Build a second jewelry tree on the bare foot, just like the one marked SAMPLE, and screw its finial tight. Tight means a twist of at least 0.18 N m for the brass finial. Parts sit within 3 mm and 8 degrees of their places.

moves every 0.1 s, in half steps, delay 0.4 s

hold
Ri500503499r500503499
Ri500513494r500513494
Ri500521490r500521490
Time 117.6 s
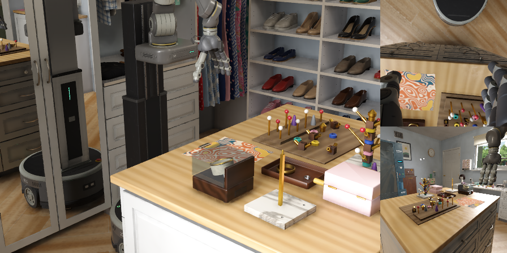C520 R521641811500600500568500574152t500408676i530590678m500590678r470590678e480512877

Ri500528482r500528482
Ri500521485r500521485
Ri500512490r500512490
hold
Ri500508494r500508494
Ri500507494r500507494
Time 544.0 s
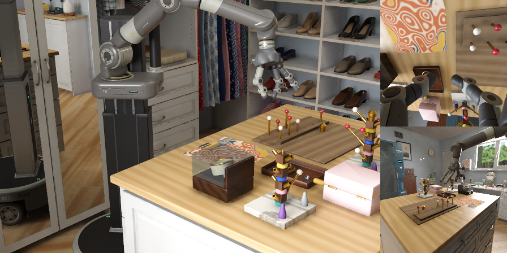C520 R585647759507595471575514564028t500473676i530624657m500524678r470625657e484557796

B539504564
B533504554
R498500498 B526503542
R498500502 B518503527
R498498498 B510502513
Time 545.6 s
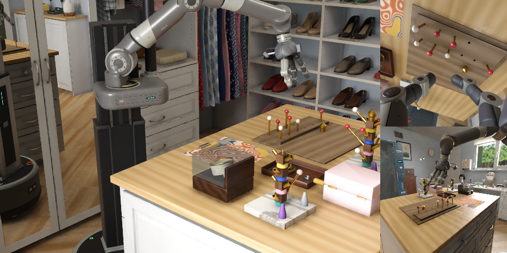C520 R609647792519595474550514586028t500473676i530624657m500524678r470625657e502559792

R576552548494498474500
R574554550494498472500
R572560546494498472500
R568564546494498474500
R556566536496498478500
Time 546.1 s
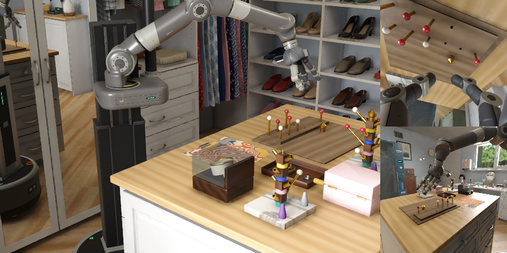C520 R626657802533590470552509585028t500473676i530624657m500524678r470625657e511572802

R540562526496498482500
R520546512498498488500
R506530504498498492500
R500514500
hold
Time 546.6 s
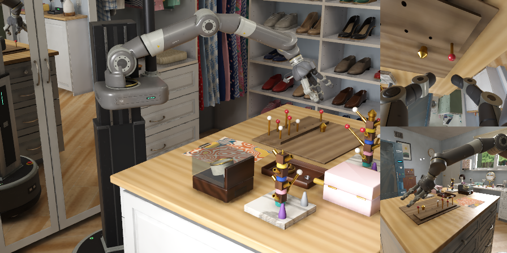C520 R645676814552579466553501585028t500473676i530624657m500524678r470625657e518590812

hold
hold
hold
hold
R500514500502502500500
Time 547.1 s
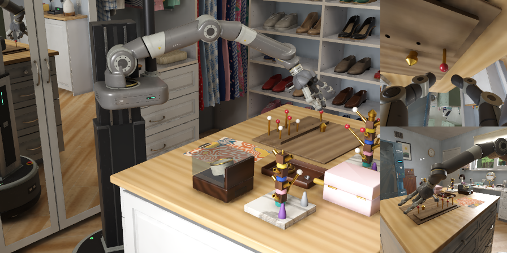C520 R646680815555576466552500585028t500473676i530624657m500524678r470625657e518592814

R502530500
R502542498
R500544500
R498534500
R498522500
R500510500
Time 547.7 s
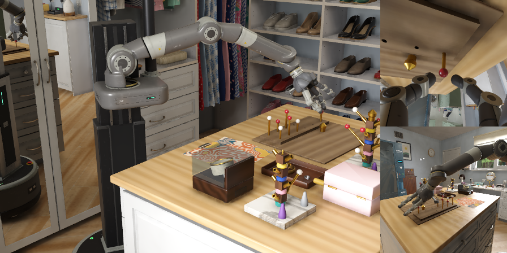C520 R646687815554577466553500585028t500473676i530624657m500524678r470625657e520596814

hold
hold
Rt500504500m500496500
hold
Rt500505500m500495500
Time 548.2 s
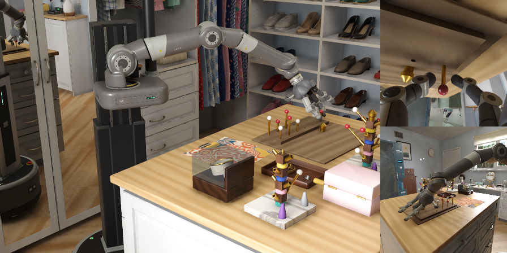C520 R646691815555577466553500585028t500473676i530624657m500524678r470625657e520599814

Rt500504500m500495500
Rt500504500m500495500
Rt500504500m500495500
Rt500504500m500495500
Rt500504500m500495500
Rt500504500m500495500
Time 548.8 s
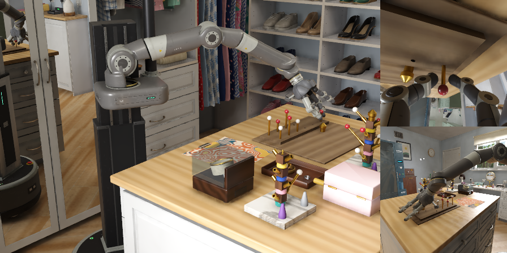C520 R646691815555577466553500585016t500479676i530624657m500518678r470625657e520599814

Rt500504500m500495500
Rt500501500m500499500
Rt500502499m500496498r500499501
Rt500505498i500496503m500491496r500495505
Rt500506497i500491507m500489495r500493506
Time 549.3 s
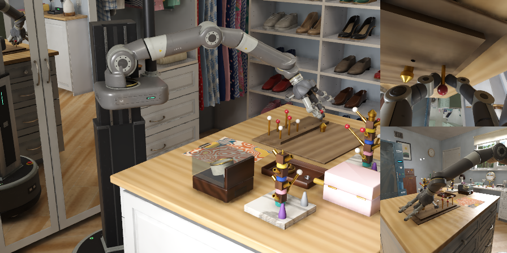C520 R646691815555577466553500585005t500484676i530624657m500512679r470625657e520599814

R498498500t500506498i500492507r500493506
R498488500t500506498i500492506r500492506
R500476500i500492506r500492506
R500466500i500492506r500492506
R500464500i500492505r500492505
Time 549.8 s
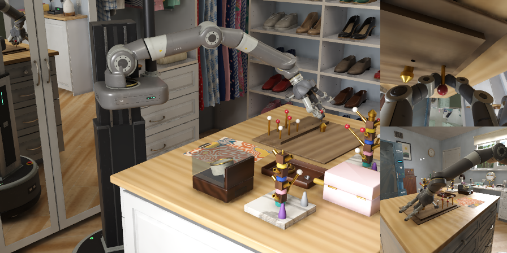C520 R646691815555577466553500585003t500484675i530618663m500511678r470619662e520599814

R500476500i500493505r500492505
Ri500497502r500492505
Ri500497502r500492505
Ri500502499
R498498496
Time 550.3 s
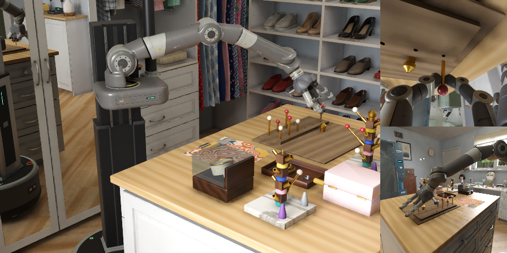C520 R646684815555577467553500585003t500484675i530606671m500511678r470606671e519595814

R494492484498500502500
R488486468498500504500
R480480444496500506500
R474478422494500508500
R471478408492500508500
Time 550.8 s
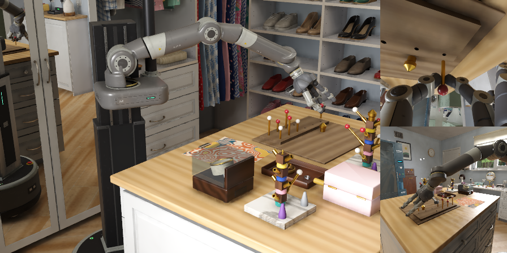C520 R646683814554577466553500585003t500484675i530606672m500511678r470600675e519594813

R467478402492502510500
R465478398492502512500
R467480398492502512500
R467482400490502512500
R467480400490500512500
